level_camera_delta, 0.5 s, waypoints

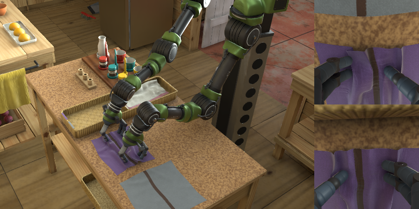R -157 1166 1258, 3 100 0, 79 -3 61, 55, tips 0 -39 145, 12 32 147, -12 34 146. L -60 1165 1122, 2 100 2, -90 3 -44, 50, tips 0 37 145, 12 -31 146, -12 -30 146. Base. Camera 1183, 2 61 79, 100 -3 0

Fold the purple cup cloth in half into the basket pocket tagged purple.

R507481506499500501501t500501500i500503500m500502500 L507480504499501501504t500501501i500496501m500496501 B500500500
